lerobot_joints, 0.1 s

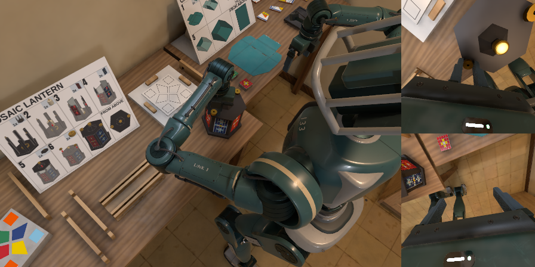R joints 101 74 -89 127 -80 98 -126, 343 -293 233, 0 0 -100, 0 -100 0, 110. L joints 71 22 -71 105 75 -106 28, 409 51 153, 0 1 -100, -77 -64 -1, 23. Torso joints 382. Base. Camera 18 544 1039, 34 -38 -86, -67 -74 6
{"right_j1.pos": 101.3, "right_j2.pos": 74.0, "right_j3.pos": -88.8, "right_j4.pos": 127.4, "right_j5.pos": -80.1, "right_j6.pos": 97.7, "right_j7.pos": -125.9, "right_grip.pos": 100, "left_j1.pos": 70.9, "left_j2.pos": 22.4, "left_j3.pos": -71.1, "left_j4.pos": 105.4, "left_j5.pos": 75.3, "left_j6.pos": -105.6, "left_j7.pos": 28.1, "left_grip.pos": 21, "t1.pos": 381.7, "forward.pos": 0.0, "left.pos": 0.0, "turn_left.pos": 0.0}

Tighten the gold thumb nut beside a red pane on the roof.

{"right_j1.pos": 101.3, "right_j2.pos": 74.0, "right_j3.pos": -88.8, "right_j4.pos": 127.4, "right_j5.pos": -80.1, "right_j6.pos": 97.7, "right_j7.pos": -125.9, "right_grip.pos": 100, "left_j1.pos": 70.9, "left_j2.pos": 22.4, "left_j3.pos": -71.1, "left_j4.pos": 105.4, "left_j5.pos": 75.3, "left_j6.pos": -105.6, "left_j7.pos": 28.1, "left_grip.pos": 15, "t1.pos": 381.7, "forward.pos": -0.1, "left.pos": 0.0, "turn_left.pos": 0.0}
